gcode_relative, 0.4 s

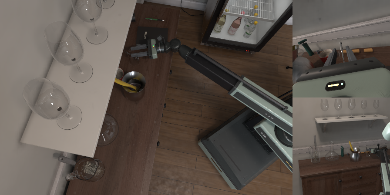R 516 -890 107, 85 -49 -18, -50 -87 0, 36. Camera 864 -255 1222, -21 -29 -93, -83 56 1

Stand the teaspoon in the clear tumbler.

G91 G1 X-42.7 Y25.7 Z22.5 A-2.1 B-4.7 C0.9 S35.6
